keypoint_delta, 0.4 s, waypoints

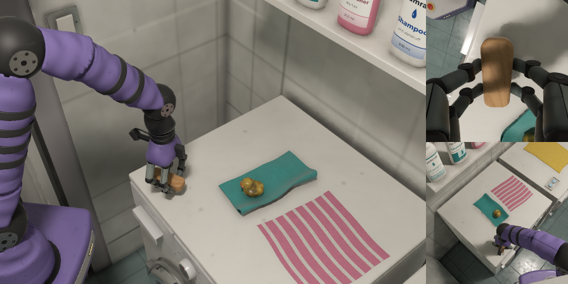R -127 888 763, 0 100 0, 43 0 90, 31, tips 19 -23 146, 18 24 146, -18 23 146, -18 -24 146. Camera 941, -1 71 71, 100 2 0

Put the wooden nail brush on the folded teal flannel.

R551443510512501511488501489t500514495i500481494m500482493r500519493
